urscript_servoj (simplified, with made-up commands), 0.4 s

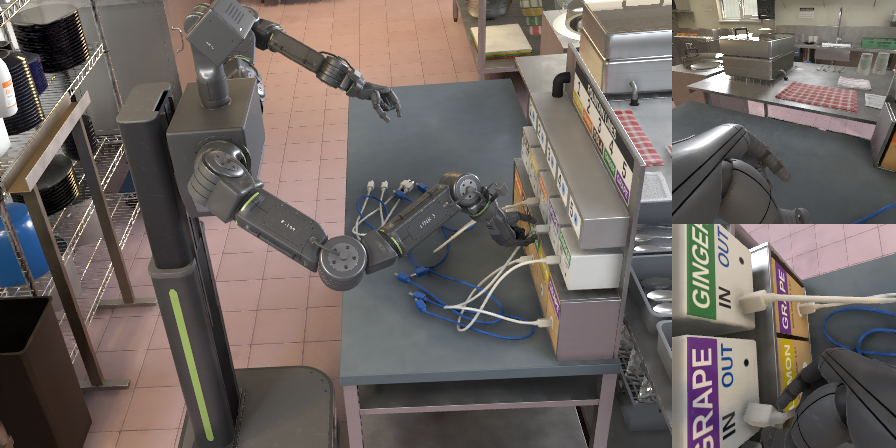R joints 57 29 -47 80 33 -70 171, 722 -178 198, 86 44 -27, 0 -53 -85, 10, tips 13 24 104, 13 56 105, 5 36 62, -8 33 55, -18 33 50. L joints 36 107 -52 135 38 -33 122, 446 356 228, 42 -50 -76, -77 -64 0, 17, tips 13 -19 104, 13 -60 105, 5 -37 62, -8 -34 56, -18 -33 50. Torso joints 720. Base. Camera 410 -1585 1178, -6 83 -55, 100 2 -9
right: servoj([1.0002, 0.5005, -0.8278, 1.3924, 0.5743, -1.2174, 2.9919])
right: rq_move(223)
right: set_thumb([0.013, 0.024, 0.104])
right: set_index([0.013, 0.056, 0.105])
right: set_middle([0.005, 0.036, 0.062])
right: set_ring([-0.008, 0.033, 0.055])
right: set_little([-0.018, 0.033, 0.050])
left: servoj([0.6290, 1.8713, -0.9095, 2.3538, 0.6664, -0.5719, 2.1313])
left: rq_move(201)
left: set_thumb([0.013, -0.019, 0.104])
left: set_index([0.013, -0.060, 0.105])
left: set_middle([0.005, -0.037, 0.062])
left: set_ring([-0.008, -0.034, 0.056])
left: set_little([-0.018, -0.033, 0.050])
set_torso([0.720])
set_base([0.000, 0.000, 0.0000])

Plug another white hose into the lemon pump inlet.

right: servoj([0.9248, 0.6643, -0.8011, 1.6672, 0.5956, -1.2918, 2.9703])
right: rq_move(219)
right: set_thumb([0.013, 0.022, 0.104])
right: set_index([0.013, 0.057, 0.105])
right: set_middle([0.005, 0.037, 0.061])
left: set_index([0.013, -0.059, 0.105])
left: set_little([-0.018, -0.033, 0.051])
set_base([0.000, 0.000, 0.0001])
